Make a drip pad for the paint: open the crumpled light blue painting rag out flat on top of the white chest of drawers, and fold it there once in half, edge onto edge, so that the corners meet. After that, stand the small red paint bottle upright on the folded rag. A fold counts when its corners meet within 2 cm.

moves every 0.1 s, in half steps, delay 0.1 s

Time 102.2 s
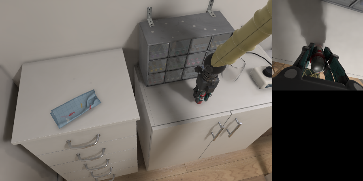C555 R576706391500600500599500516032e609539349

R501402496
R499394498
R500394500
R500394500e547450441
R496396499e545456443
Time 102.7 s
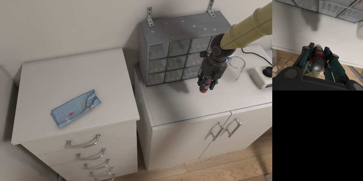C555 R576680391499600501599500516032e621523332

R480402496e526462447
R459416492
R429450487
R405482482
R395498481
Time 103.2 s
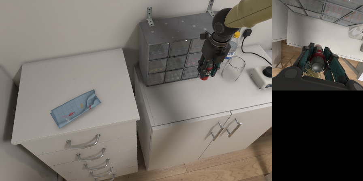C555 R565659388500600501599500516032e617516323

R394500478
R396498479e436510504
R396498479e441512503
R395500481
R396500479
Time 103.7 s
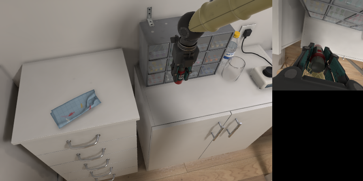C555 R536659383500600501599499516032e597519322

R396498477
R396498477
R398498479499500502500
R397500481
R397500481
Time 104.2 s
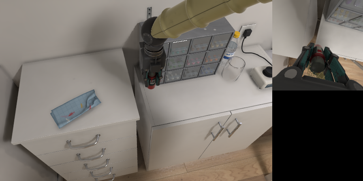C555 R507659377500600500599500516032e577524319

R398498479
R396498479e439530494
R396500479
R399500482
R398498479
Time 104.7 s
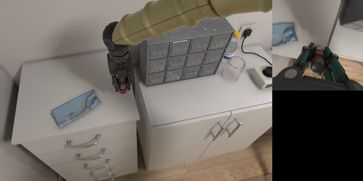C555 R478659372500600500599500516032e558533316

R396498477
R398500479
R397500481
R399500482
R403502481
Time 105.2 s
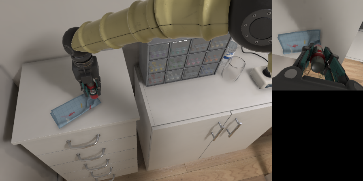C555 R449659366500600500599500516032e540546312

R412508481
R435522486
R461536492
R484542497
R496538501
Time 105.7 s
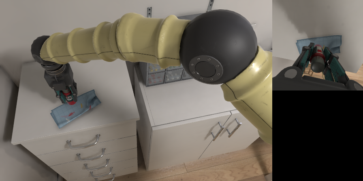C555 R431665362500600500599500516032e528559311

R500522500
hold
R502498499
hold
hold
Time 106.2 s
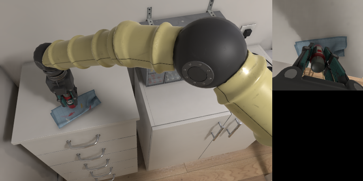C555 R431669362500600500599500516032e528560311

hold
hold
R502498501
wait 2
R500500500
hold
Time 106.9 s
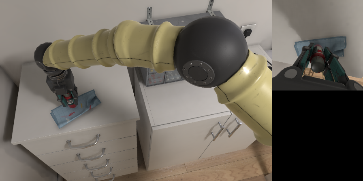C555 R431669363500600500599500516032e528560312

R500502500
R500506500
R501510498
R501510498
R500510500
R500510500
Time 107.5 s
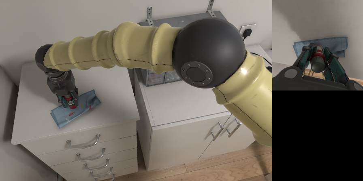C555 R431672363500600500599500516032e527561312

R500510500
R500498500
hold
hold
R501500498
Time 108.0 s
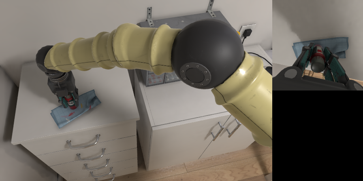C555 R431672363500600500599500516032e527562312

hold
hold
R500500500500500500533
hold
R501496498500500500536
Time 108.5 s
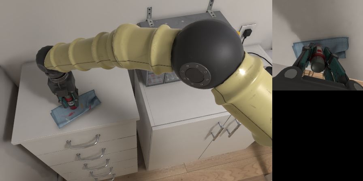C555 R431672363500600500599500516037e527561312

R501478498
R501456498500500500507
R500436500
R502426499500500500508
R508422494
